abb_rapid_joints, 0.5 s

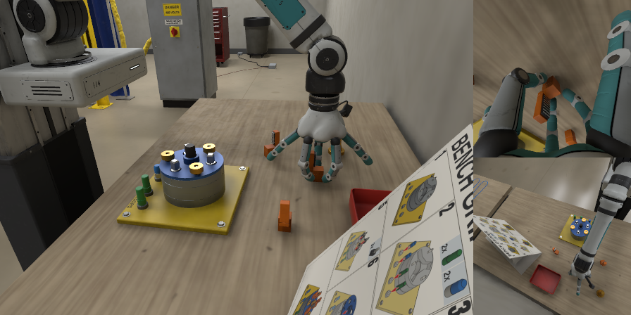R joints 4 52 85 -1 42 87, 669 -43 25, 1 -1 -100, 0 -100 1, 38, tips 0 -27 147, 111 -36 130, 16 22 147, -16 22 146, -110 -36 132. Torso joints 755. Base. Camera 626 -697 392, -19 87 -46, 98 20 -4
MoveAbsJ [3.8,52.3,84.8,-1.0,42.3,86.8], vmax, fine, tool0;
g_MoveTo 38.2;
Set_thumb [0.0,-26.9,146.8];
Set_index [111.3,-36.2,130.5];
Set_middle [16.3,22.4,146.8];
Set_ring [-15.7,21.6,146.4];
Set_little [-109.8,-35.8,131.6];
Set_torso [755.0];
Set_base [0.0,0.0,0.0];

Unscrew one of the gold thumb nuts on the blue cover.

MoveAbsJ [3.9,47.6,85.7,-0.5,46.5,86.2], vmax, fine, tool0;
g_MoveTo 38.1;
Set_thumb [0.0,-27.4,146.9];
Set_index [112.9,-36.6,128.9];
Set_middle [16.5,22.4,146.7];
Set_ring [-16.1,22.1,146.1];
Set_little [-111.7,-36.4,129.9];
